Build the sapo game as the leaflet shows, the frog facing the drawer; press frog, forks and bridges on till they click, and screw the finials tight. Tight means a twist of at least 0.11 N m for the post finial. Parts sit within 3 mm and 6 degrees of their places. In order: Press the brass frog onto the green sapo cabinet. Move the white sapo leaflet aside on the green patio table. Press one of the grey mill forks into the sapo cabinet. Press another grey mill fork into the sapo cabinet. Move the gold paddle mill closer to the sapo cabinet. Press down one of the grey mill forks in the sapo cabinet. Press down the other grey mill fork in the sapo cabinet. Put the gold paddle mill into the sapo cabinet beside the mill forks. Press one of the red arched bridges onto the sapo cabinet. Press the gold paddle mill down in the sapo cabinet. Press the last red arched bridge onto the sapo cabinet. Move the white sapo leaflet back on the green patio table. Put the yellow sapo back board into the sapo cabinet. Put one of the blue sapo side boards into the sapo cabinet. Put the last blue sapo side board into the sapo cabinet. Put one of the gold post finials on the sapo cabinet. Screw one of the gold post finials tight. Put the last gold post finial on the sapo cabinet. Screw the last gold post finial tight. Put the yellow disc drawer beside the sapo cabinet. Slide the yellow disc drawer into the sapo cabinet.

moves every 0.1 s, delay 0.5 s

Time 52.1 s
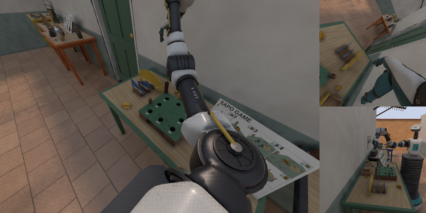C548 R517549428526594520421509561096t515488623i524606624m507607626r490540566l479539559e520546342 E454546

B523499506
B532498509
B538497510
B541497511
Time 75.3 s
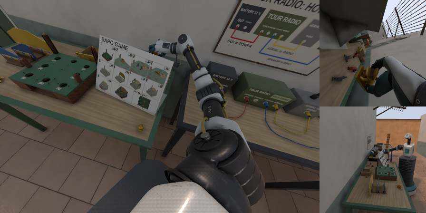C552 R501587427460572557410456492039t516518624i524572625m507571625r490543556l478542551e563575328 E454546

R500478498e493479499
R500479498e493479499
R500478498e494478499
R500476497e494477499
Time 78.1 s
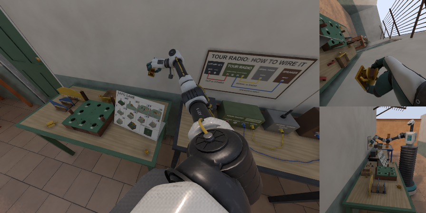C546 R485596440460572557410457492039t515517624i524572625m507571625r490543556l478542551e538579339 E454546

hold
B501502499
Rt502524494 B505506497
B511512494
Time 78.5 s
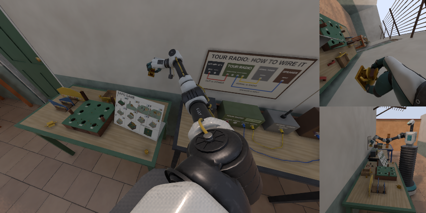C546 R485595440460572557410457492039t515517624i524572625m507571625r490543556l478542551e538578338 E454546

B516518491
B521523488
B527529484
B531534482
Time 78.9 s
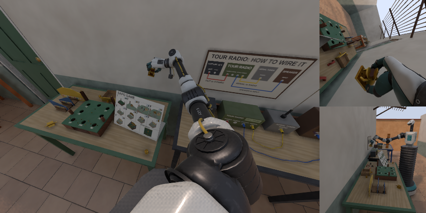C546 R485595440460572557410456492039t515517624i524572625m507571625r490543556l478542551e538578339 E454546

B535539480
B539542478
B542546475
B545549474
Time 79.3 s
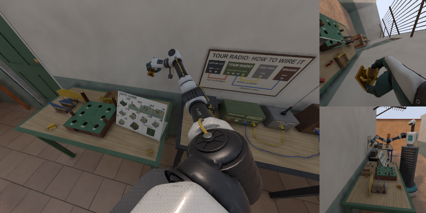C546 R484595440460572557410456492039t515517624i524572625m507571625r490543556l478542551e539579339 E454546

B547550473
B549552472
B550554471
B550555471
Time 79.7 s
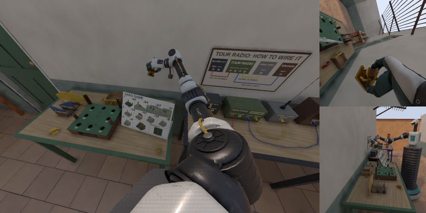C546 R485595440460572557410456492039t515517624i524572625m507571625r490543556l478542551e537579339 E454546

B549553472
B549552472
B547550473
B544548474
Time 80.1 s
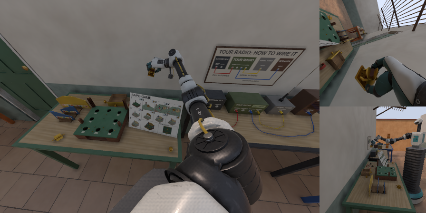C546 R485595440460572557410456492039t515517624i524572625m507571625r490543556l478542551e537578339 E454546

B542545476
B539542477
B534537480
B530534482
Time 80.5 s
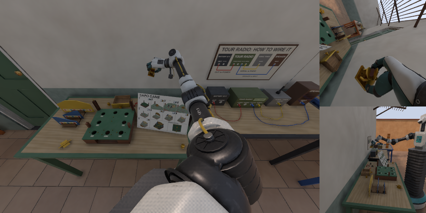C546 R485595441460572557410457492039t515517624i524572625m507571625r490543556l478542551e539578339 E454546

B526529485
B521523488
B516517491
B509511494
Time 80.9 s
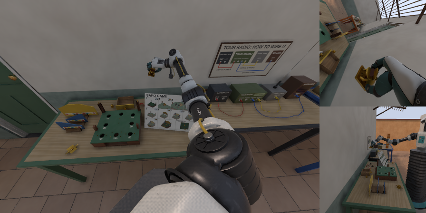C546 R486595441460572557410457492039t515517624i524572625m507571625r490543556l478542551e539578339 E454546

B504505497
hold
hold
hold
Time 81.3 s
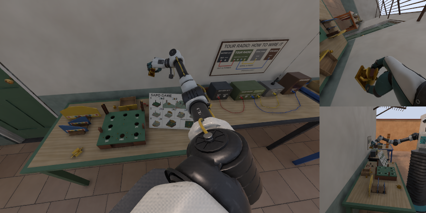C546 R486595441460572557410457492039t515517624i524572625m507571625r490543556l478542551e540578339 E454546

hold
hold
hold
hold
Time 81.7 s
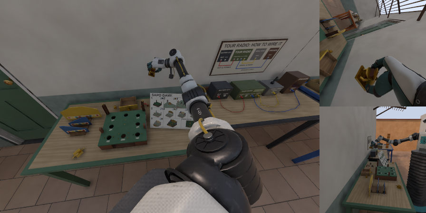C546 R486595441460572557410456492039t515517624i524572625m507571625r490543556l478542551e539578339 E454546

hold
hold
hold
R492502488500499499500
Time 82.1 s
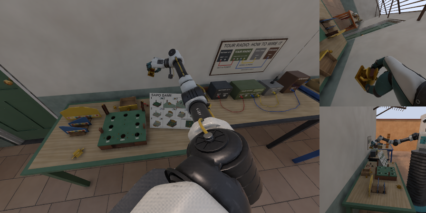C546 R485595440460572557410457492039t515517624i524572625m507571625r490543556l478542551e538578339 E454546

R483507477500499497500
R475512468500498496500
R470514464500498495500
R467516461500497495500
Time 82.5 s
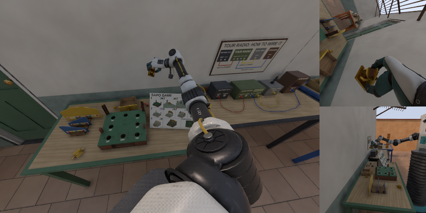C546 R485595440460572557410457492039t515517624i524572625m507571625r490543556l478542551e538578339 E454546

R465516460500497495500
R465517460499497495500
R465518461499497495500
R466518461499497495500
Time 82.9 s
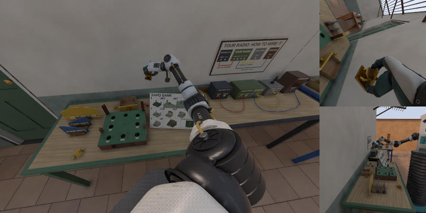C546 R476600430463574556408462490039t515517624i524572625m507571625r490543556l478542551e542588333 E454546

R467517461500498495500
R466516461500498495500
R465517460500497495500
R466515460499497495500
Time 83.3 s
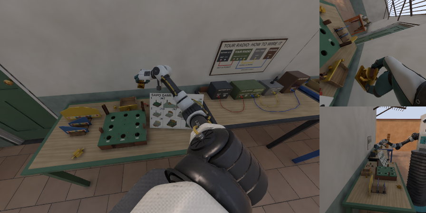C546 R462609414466577554406468487039t515517624i524572625m507571625r490543556l478542551e539599327 E454546

R467515460499497495500
R468516461500497495500
R469520462500498495500
R473528466500498495500
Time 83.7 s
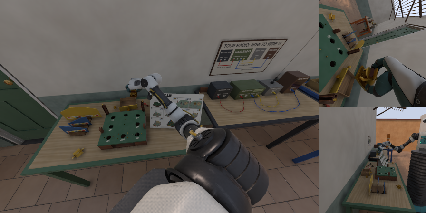C546 R448617399470580553405475484039t515518624i524572625m507571625r490543556l478542551e528610319 E454546

R478536472499498496500
R487543483
R494548491
R499550496
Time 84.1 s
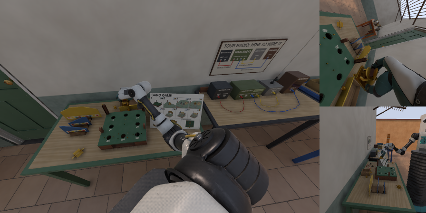C546 R437624386473582551404481480039t515518624i524572625m507571625r490543556l478542551e518616310 E454546

R499547497
R499540498
R499530498501500500500
R499516498
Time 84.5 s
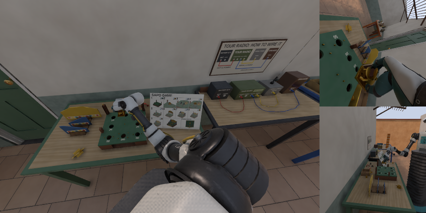C546 R429643377476583550403485479039t515518624i524572625m507571625r490543556l478542551e508622297 E454546

hold
hold
hold
hold
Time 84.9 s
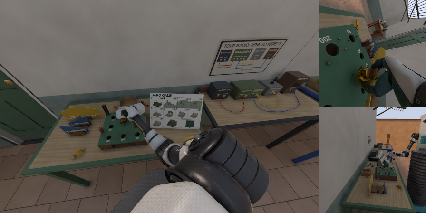C546 R428661376476583550403485479039t515518624i524572625m507571625r490543556l478542551e508623295 E454546

hold
R501497499
hold
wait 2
R499498499
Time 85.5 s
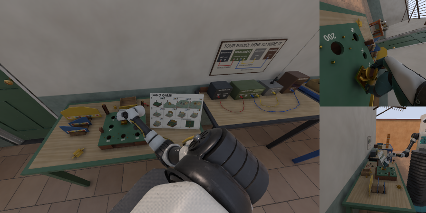C546 R428663376476583550403485479039t515518624i524572625m507571625r490543556l478542551e508623294 E454546

R498500499498500499500
R498501499
R499500499
R501501499
R501501499
R501502498
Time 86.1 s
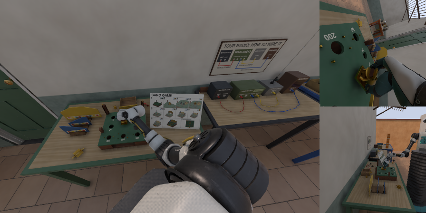C546 R428663376477584549403486479039t515518624i524572625m507571625r490543556l478542551e508623295 E454546

R500502498
R499502498
R499502499
R500502499
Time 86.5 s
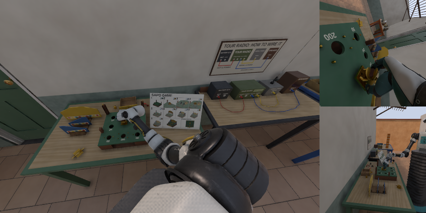C546 R428665377477584549403486479039t515518624i524572625m507571625r490543556l478542551e508622295 E454546

hold
Rt503524495i498487497m500488496
hold
hold
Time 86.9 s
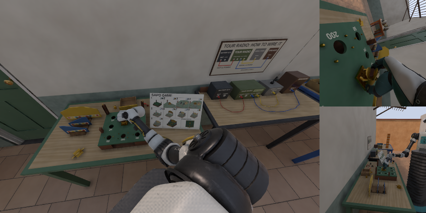C546 R428666377477584549403486479039t515518624i524572625m507571625r490543556l478542551e507622295 E454546

R501499499t501512498i499494499m499494498
R501497499t499500500i501500500m499500500
R501496499t500498500i500502500m500502500
R501494499t500496500i500504500m500504500
R502484496t500491500i500511500m500512500r500499502l500499501
R504473492t500493500i500510500r500496504l501498505
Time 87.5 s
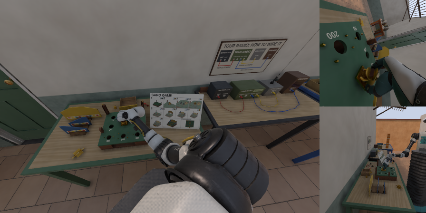C546 R428666377477584549403486479039t515517624i523572625m507571625r490543556l478542551e507622296 E454546

R506461490499502499500t500497500i500506500m500507500r500499505l500499504
R507457492497505499500r500499503l501498504
R505462499493509498500r500501505l500499504
R504470508490513497500l501499504
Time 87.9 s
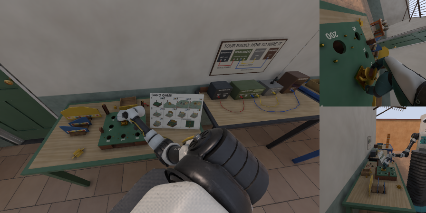C546 R429664376477584549403486479050t515513624i524578626m507577625r490543556l478542551e508623295 E454546

R503475513488515496500
R503478513488515496500r500500502
R503477512488515496500l500500501
R503476512488515496500r500499501
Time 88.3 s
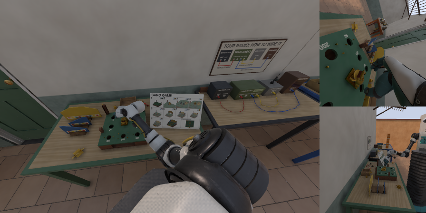C546 R431649374481587546402486486059t515509624i524584626m507584625r490541562l478539556e509623295 E454546

R503477512489515496500r500499501
R503477512489515496500
R504479512489515496500
R504478513489515496500
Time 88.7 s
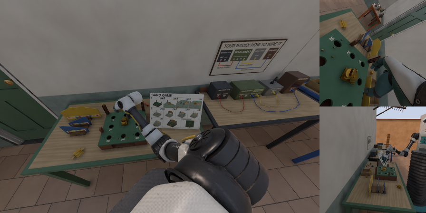C546 R433640379494594533401491509059t515510624i524584626m507584625r490541565l479539559e503618301 E454546

R504479513488515496500
R504479513488515496500
R504479513489514496500
R503478513489514496500
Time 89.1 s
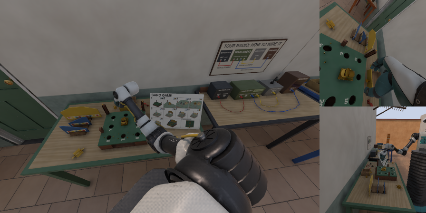C546 R435632384505598517405500531059t515510624i524584626m507584625r490540566l479539560e497611308 E454546

R504478513489515496500
R505478514489515496500
R505479513489515497500
R505480511490514497500
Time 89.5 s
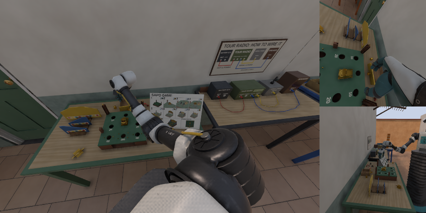C546 R437624389512599498414512549059t515510624i524584626m507584625r490540566l479539560e491601316 E454546

R504483509492511497500
R503486507494509498500
R502491503496505499500
hold
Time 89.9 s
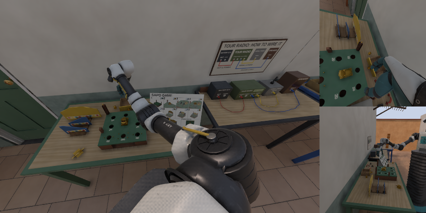C546 R439616395515597478427525563059t515510624i524584626m507584625r490540566l479539560e486587324 E454546

hold
hold
B501500497
B503502489
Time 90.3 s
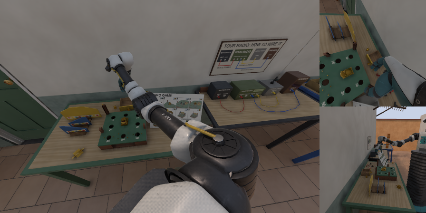C546 R440611398514593467437534569059t515510624i524584626m507584625r490540566l479539560e484576328 E454546

B507503476
B511505464
B514506453
B517507442
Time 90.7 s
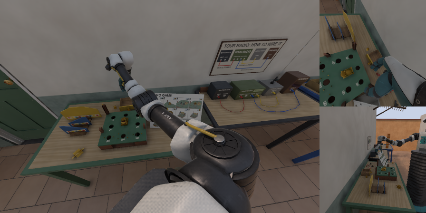C546 R440611398514593467436534569059t515510624i524584626m507584625r490540566l479539560e484575328 E454546

B519508433
B521509427
B522509424
B523509422
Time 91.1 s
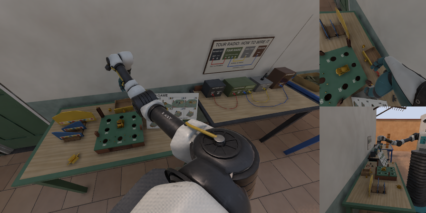C546 R440611398514593467436534569059t515510624i524584626m507584625r490540566l479539560e483575328 E454546

B523509422
B522509424
B520509430
B519508435
